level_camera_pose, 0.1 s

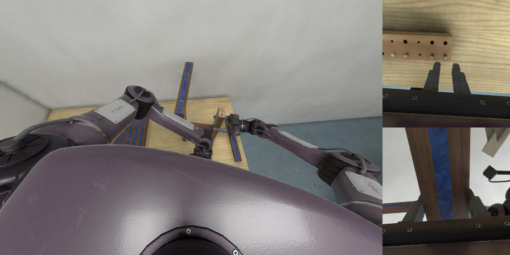R 130 611 318, -99 0 13, -13 0 -99, 64. L 45 767 141, -1 100 0, 100 1 7, 20. Base. Camera 892, 0 90 43, 100 0 0
R532653329401500513487500401064 L511692285499600500600501507020 B500500500

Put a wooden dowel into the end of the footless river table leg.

R532653329401500512488500401054 L511695285500600500600500507020
